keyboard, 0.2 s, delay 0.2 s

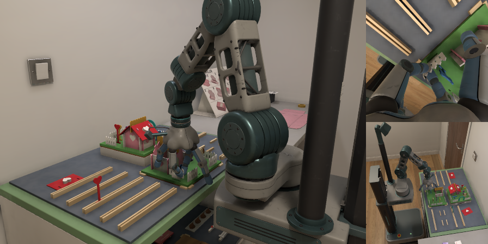R -6 413 881, 1 100 8, 56 -7 83, 0, tips 0 -8 156, 97 0 156, 0 7 157, -99 0 156. Base. Camera 470, 0 27 96, 100 0 0

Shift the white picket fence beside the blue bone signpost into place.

> f4 w1
